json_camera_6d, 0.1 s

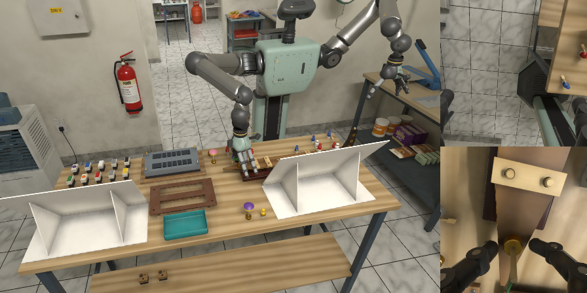R 86 71 1222, 2 83 56, 44 50 -75, 33, tips 0 -26 145, 23 99 133, 0 24 147, -23 101 131. L 767 -244 1301, 3 81 58, -98 14 -15, 126, tips 0 76 145, 23 -102 129, 0 -74 147, -23 -102 129. Base. Camera 850, -3 -81 -58
{"right": {"position": [0.086, 0.071, 1.222], "rotation": [0.897, -0.266, 0.352, 0.440, 0.495, -0.749], "gripper": 0.033, "thumb": [0.000, -0.026, 0.145], "index": [0.023, 0.099, 0.133], "middle": [0.000, 0.024, 0.147], "ring": [-0.023, 0.101, 0.131]}, "left": {"position": [0.767, -0.244, 1.301], "rotation": [0.203, 0.565, -0.800, -0.979, 0.144, -0.146], "gripper": 0.126, "thumb": [0.000, 0.076, 0.145], "index": [0.023, -0.102, 0.129], "middle": [0.000, -0.074, 0.147], "ring": [-0.023, -0.102, 0.129]}, "base": [0.000, 0.000, 0.000]}

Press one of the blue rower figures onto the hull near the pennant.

{"right": {"position": [0.085, 0.068, 1.221], "rotation": [0.897, -0.266, 0.352, 0.440, 0.495, -0.749], "gripper": 0.033, "thumb": [0.000, -0.026, 0.145], "index": [0.023, 0.101, 0.130], "middle": [0.000, 0.025, 0.147], "ring": [-0.023, 0.103, 0.128]}, "left": {"position": [0.767, -0.244, 1.301], "rotation": [0.203, 0.565, -0.800, -0.979, 0.144, -0.146], "gripper": 0.126, "thumb": [0.000, 0.076, 0.145], "index": [0.023, -0.103, 0.129], "middle": [0.000, -0.074, 0.147], "ring": [-0.023, -0.103, 0.129]}, "base": [0.000, 0.000, 0.000]}
